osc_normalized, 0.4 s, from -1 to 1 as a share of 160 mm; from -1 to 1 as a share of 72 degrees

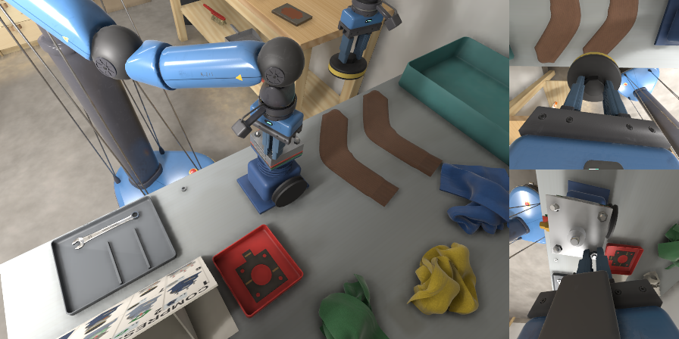R 657 -82 1079, 0 0 -100, 99 -12 0, 12. L 688 298 1107, 0 0 -100, -60 -80 0, 36. Base. Camera 830 -452 1589, -29 49 -82, 86 51 0

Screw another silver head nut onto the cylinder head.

[-0.003, -0.001, -0.001, 0.000, -0.003, -0.693, 1.00, 0.000, 0.000, 0.000, 0.000, 0.000, 0.000, 1.00, 0.000, 0.000, 0.000]
